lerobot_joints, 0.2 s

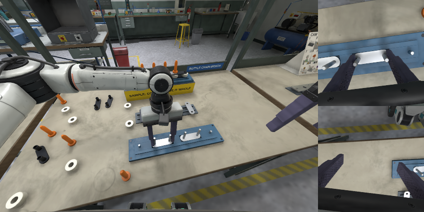R joints 107 84 -77 120 -72 115 -140, 315 -389 198, 0 0 -100, 0 100 0, 128. L joints 92 14 -94 100 101 -85 98, 349 -14 43, -17 -4 -98, -21 98 0, 72. Torso joints 333. Base. Camera 150 0 452, 69 0 -72, 0 -100 0
{"right_j1.pos": 107.1, "right_j2.pos": 84.5, "right_j3.pos": -76.9, "right_j4.pos": 120.2, "right_j5.pos": -72.2, "right_j6.pos": 114.7, "right_j7.pos": -140.2, "right_grip.pos": 100, "left_j1.pos": 92.0, "left_j2.pos": 13.5, "left_j3.pos": -93.8, "left_j4.pos": 100.5, "left_j5.pos": 101.3, "left_j6.pos": -84.7, "left_j7.pos": 98.2, "left_grip.pos": 56, "t1.pos": 332.7, "forward.pos": 0.0, "left.pos": 0.0, "turn_left.pos": 0.0}

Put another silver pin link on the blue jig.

{"right_j1.pos": 107.1, "right_j2.pos": 84.5, "right_j3.pos": -76.9, "right_j4.pos": 120.2, "right_j5.pos": -72.2, "right_j6.pos": 114.7, "right_j7.pos": -140.2, "right_grip.pos": 100, "left_j1.pos": 92.0, "left_j2.pos": 13.4, "left_j3.pos": -93.8, "left_j4.pos": 100.3, "left_j5.pos": 101.3, "left_j6.pos": -84.7, "left_j7.pos": 98.3, "left_grip.pos": 47, "t1.pos": 332.8, "forward.pos": 0.0, "left.pos": 0.1, "turn_left.pos": 0.0}
